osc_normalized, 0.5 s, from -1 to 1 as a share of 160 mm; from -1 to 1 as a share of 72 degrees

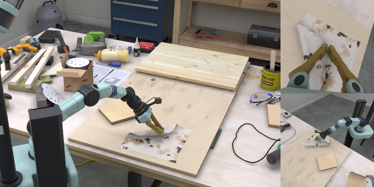R 114 -513 73, -32 -58 -75, -88 48 0, 2. Camera -1238 141 1077, 81 -33 -48, -37 -93 2

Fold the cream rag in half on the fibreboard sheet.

[-0.386, 0.155, 0.008, 0.036, -0.030, -0.220, 0.90]
